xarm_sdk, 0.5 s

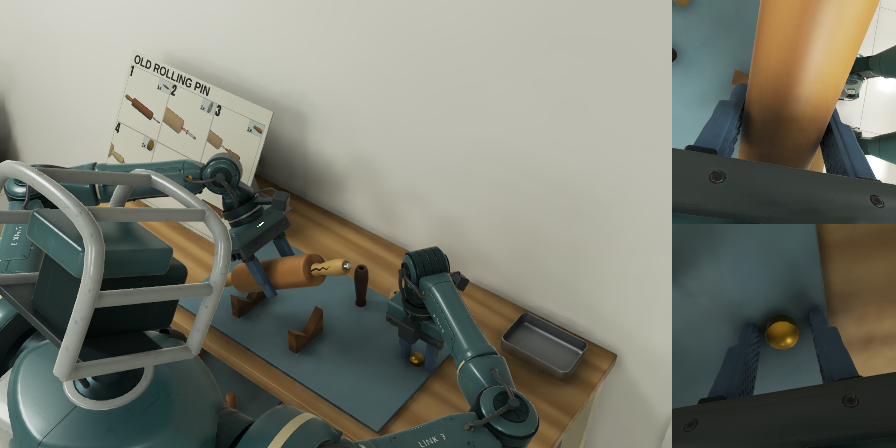R 526 -174 881, 0 0 -100, -16 -99 0, 39. L 462 59 1008, -9 -57 -82, -99 15 0, 54. Base. Camera -371 -533 1957, 67 39 -63, 50 -87 -1
right.set_servo_cartesian([525.7, -174.5, 880.9, 180.0, 0.0, -8.9])
right.set_gripper_position(305)
left.set_servo_cartesian([462.3, 58.6, 1007.6, -179.8, -35.0, -98.9])
left.set_gripper_position(414)
base.move(0.0, 0.0, 0.0)

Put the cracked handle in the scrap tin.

right.set_servo_cartesian([525.4, -174.8, 904.5, 180.0, 0.0, -9.4])
right.set_gripper_position(328)
left.set_servo_cartesian([462.2, 58.9, 1009.1, -179.8, -35.0, -98.9])
left.set_gripper_position(337)
base.move(-0.3, -0.1, 0.0)
